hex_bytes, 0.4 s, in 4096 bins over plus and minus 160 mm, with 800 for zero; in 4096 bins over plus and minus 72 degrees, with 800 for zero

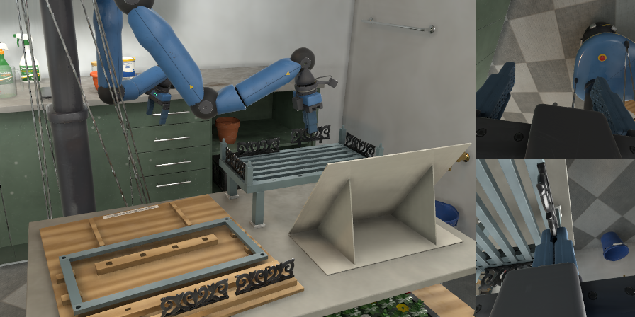R 243 447 1407, 20 98 8, -38 0 92, 6. L -358 592 1990, -25 97 5, 67 21 -71, 94. Base. Camera 1492, 1 37 93, 100 -2 0

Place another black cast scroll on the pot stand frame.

8087948267F97F4802FFF800800800800800800000800800800
